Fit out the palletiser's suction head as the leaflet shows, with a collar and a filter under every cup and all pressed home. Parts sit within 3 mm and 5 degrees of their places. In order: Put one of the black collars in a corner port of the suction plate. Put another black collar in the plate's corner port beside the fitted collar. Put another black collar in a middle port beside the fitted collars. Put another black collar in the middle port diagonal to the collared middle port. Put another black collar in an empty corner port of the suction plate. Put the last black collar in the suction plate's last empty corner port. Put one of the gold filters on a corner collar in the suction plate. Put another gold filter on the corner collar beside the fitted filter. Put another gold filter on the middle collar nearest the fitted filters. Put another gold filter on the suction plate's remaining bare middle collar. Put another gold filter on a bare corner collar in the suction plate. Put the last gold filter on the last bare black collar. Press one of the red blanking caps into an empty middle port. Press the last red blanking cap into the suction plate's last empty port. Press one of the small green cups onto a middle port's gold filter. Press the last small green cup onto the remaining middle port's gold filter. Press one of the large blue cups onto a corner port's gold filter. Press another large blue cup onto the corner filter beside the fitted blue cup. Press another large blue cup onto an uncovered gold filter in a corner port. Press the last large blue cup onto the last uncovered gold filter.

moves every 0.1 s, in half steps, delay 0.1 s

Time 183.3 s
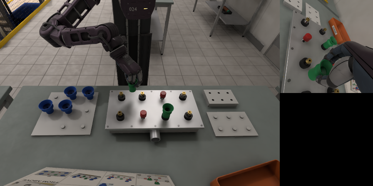C548 R501607361500599489583494445024t513521605i520557605m505558606r492534554l482533549e420580401

R546508499
R521504502l500500501
hold
Ri500499500
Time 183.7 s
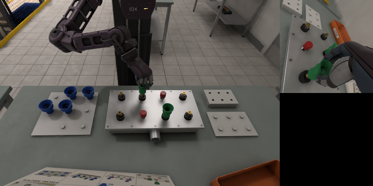C548 R506609360500599488583494445025t513520605i520558605m505558606r492534554l482533549e425582398

Rt500501499
hold
hold
Rt501506499i500497499m500497498l501500499
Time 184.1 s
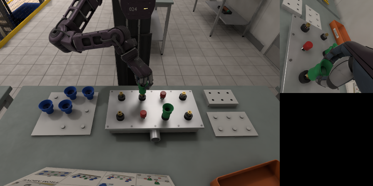C548 R506608360500599488583494445026t513520604i520558605m505558606r492534554l482533549e425582399

R499500503t501511498i500495499m500495498r500500498l501500498
Rt501516496i499493498m500492497
Rr500500498l500500498
Rm500491497r500500498l500500498
Rr500500498
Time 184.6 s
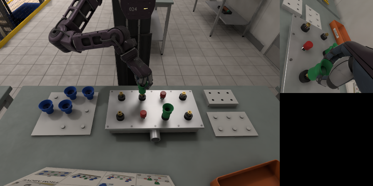C548 R506609360500599488583494445024t513521604i520557605m505558605r492534552l482533547e425582399

Rr499500498l501501498
R502500499
R504502498r500500498l500501498
R504508498
R503514501
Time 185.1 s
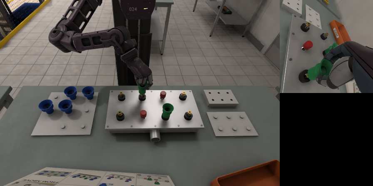C548 R506609360500599488583494445024t513521604i520557605m505558606r492534549l482534544e425583399

R501518502r500501499l500501499
R502518504
R501518502
R503516501
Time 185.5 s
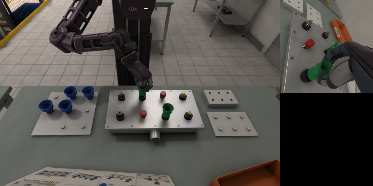C548 R506612360500599488583494445024t513521604i520557605m505558606r492535548l482535543e425584400

R503510501r499501499
hold
hold
hold
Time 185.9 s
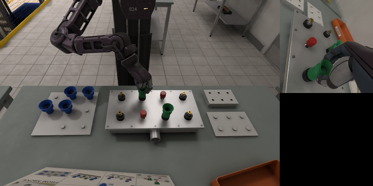C548 R506614360500599488583494445024t513521604i520557605m505558606r491536547l482535543e425585400

R501506502e496496500
R501514502
R501518502
R501520502
R500526500
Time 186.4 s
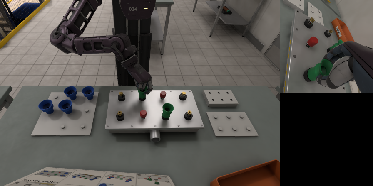C548 R506616360500599488583493445024t513521604i520557605m505558605r491536547l482535543e425585400

R500530500t502516496i499493498
Rt502519495i499492498m500490497
Rt501514497i499494499m500493498
R499528498t501508499i500497500m501496500r500500501l500499501
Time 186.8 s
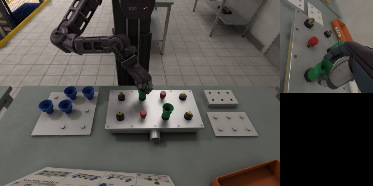C548 R506616360501599487583492445024t512521604i520557605m504558604r491536547l482535543e425585401

R499526498r500499503l500499502
R499518498l501499503
R501506497r500499503
R501498497
R501490497
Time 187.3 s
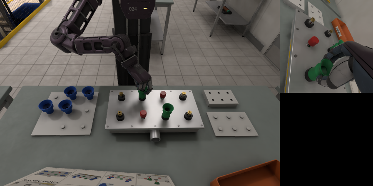C548 R506616360500599488583493445025t513521604i520557605m505559606r491534551l482534546e425585400

R500490500
Rt500510498m499494498
Rt499511498i499495499r500501499l500500499
Rt499512497r500501498
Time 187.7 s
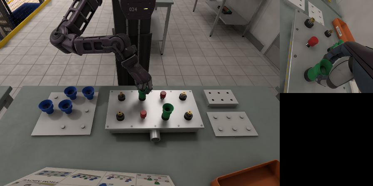C548 R506615360500599488583494445024t513521605i521558605m505558606r491535550l482534545e425585400

Rt499509498m500495498l500500498
R502494499t500505499i499498499m500498499l500500499
R502498499t501500500i500499500m501500500r500500501l500500501
Rt500498500i500502500m500502500
Rt500496500i500504500m500505500
Rt499490500i500511500m499511500r500500501l500500501
Rt499487499i499514499m500511499r500500502l500500501
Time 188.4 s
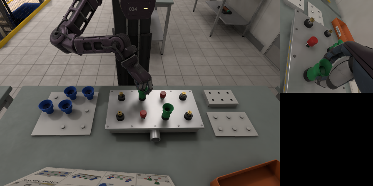C548 R506615360500599488583494445035t513516605i521563606m505564606r491535551l482534546e425584400

Rt499491500i499509500l500500501
Rt500497500i499503500m500503500r500500502l500500501
Ri500499500l500500501
Rt500501500r500500502l501500501
R501490502m500499500l501500501
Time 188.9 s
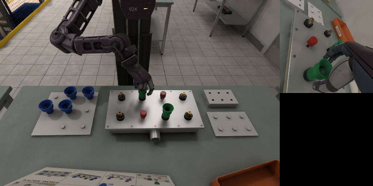C548 R506615360500599488583494445051t513508605i520571605m505571606r491535554l481534548e425585400

R501472502l500500501
R493456503t500494500i500506500m500506500r500499501l500500501
R476452506
R447462508i500505500
